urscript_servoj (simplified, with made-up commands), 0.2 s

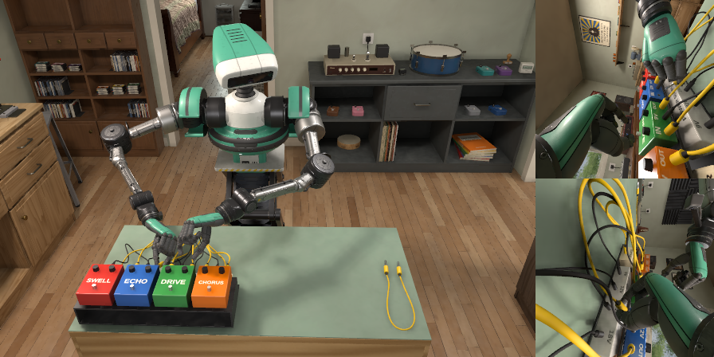R joints 75 66 -87 101 77 -13 -58, 612 -224 64, 78 -9 -63, 18 98 8, 1, tips 15 35 125, 16 58 126, 6 44 64, -10 41 57, -22 41 52. L joints 73 14 -64 70 71 -24 -50, 682 -111 169, 72 -27 -64, -4 91 -42, 12, tips 15 -28 124, 15 -66 125, 7 -43 74, -10 -40 66, -21 -39 59. Torso joints 262. Base. Camera 1604 190 992, -85 -6 -53, -6 100 -3
right: servoj([1.3167, 1.1500, -1.5102, 1.7624, 1.3396, -0.2341, -1.0194])
right: rq_move(252)
right: set_thumb([0.015, 0.035, 0.125])
right: set_index([0.016, 0.058, 0.126])
right: set_middle([0.006, 0.044, 0.064])
right: set_ring([-0.010, 0.041, 0.057])
right: set_little([-0.022, 0.041, 0.052])
left: servoj([1.2740, 0.2482, -1.1220, 1.2197, 1.2316, -0.4267, -0.8805])
left: rq_move(224)
left: set_thumb([0.015, -0.028, 0.124])
left: set_index([0.015, -0.066, 0.125])
left: set_middle([0.007, -0.043, 0.074])
left: set_ring([-0.010, -0.040, 0.066])
left: set_little([-0.021, -0.039, 0.059])
set_torso([0.262])
set_base([0.000, 0.000, 0.0000])

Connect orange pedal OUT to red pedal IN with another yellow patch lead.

right: servoj([1.3381, 1.1812, -1.4835, 1.8190, 1.3038, -0.2907, -0.9631])
right: rq_move(254)
right: set_thumb([0.016, 0.050, 0.120])
right: set_index([0.019, 0.043, 0.120])
right: set_middle([0.006, 0.045, 0.063])
right: set_little([-0.022, 0.042, 0.051])
left: rq_move(223)
left: set_middle([0.007, -0.044, 0.073])
left: set_little([-0.021, -0.039, 0.058])
